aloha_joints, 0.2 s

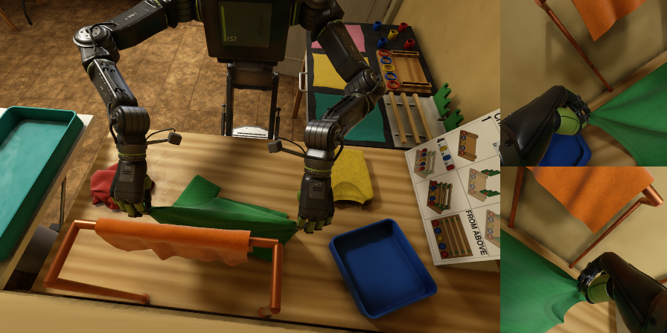R joints 92 35 -94 75 57 -53 53, 689 -196 205, 17 1 -99, 99 0 17, 0, tips 16 43 123, 20 58 126, 5 57 125, -12 51 122, -28 53 109. L joints 72 31 -59 75 41 -68 38, 689 202 205, 16 0 -99, -99 0 -16, 0, tips 18 -47 122, 23 -59 126, 4 -54 124, -12 -52 122, -28 -54 109. Torso joints 430. Base. Camera 907 92 812, -51 -5 -86, -10 100 0
[1.253, 0.545, -1.025, 1.301, 0.713, -1.181, 0.659, 0.00, 0.018, -0.047, 0.122, 0.023, -0.059, 0.126, 0.004, -0.054, 0.124, -0.012, -0.052, 0.122, -0.028, -0.054, 0.109, 1.602, 0.608, -1.647, 1.305, 0.994, -0.930, 0.919, 0.00, 0.016, 0.043, 0.123, 0.020, 0.058, 0.126, 0.005, 0.057, 0.125, -0.012, 0.051, 0.122, -0.028, 0.053, 0.109, 0.430, 0.000, 0.000, 0.000]

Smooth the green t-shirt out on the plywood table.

[1.282, 0.544, -1.006, 1.310, 0.709, -1.193, 0.654, 0.00, 0.019, -0.068, 0.110, 0.020, -0.041, 0.119, 0.005, -0.050, 0.122, -0.012, -0.051, 0.122, -0.028, -0.054, 0.109, 1.635, 0.607, -1.626, 1.307, 0.994, -0.955, 0.903, 0.00, 0.019, 0.067, 0.110, 0.020, 0.040, 0.119, 0.004, 0.050, 0.122, -0.012, 0.051, 0.122, -0.028, 0.053, 0.109, 0.430, 0.000, 0.000, 0.000]
